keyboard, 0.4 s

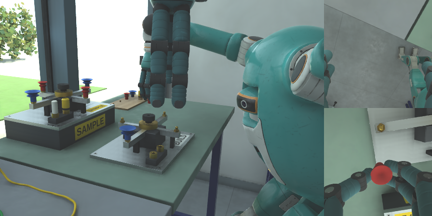R -32 210 929, -2 100 -5, -46 -6 -88, 12, tips 0 -13 144, 12 17 147, -12 14 146. L 12 62 361, 0 100 0, 4 0 100, 126, tips 0 75 145, 12 -74 147, -12 -74 147. Base. Camera 1150, 1 26 96, 100 -3 0

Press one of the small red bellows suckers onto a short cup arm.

R> d42 r10 s95 k1 q12 x11
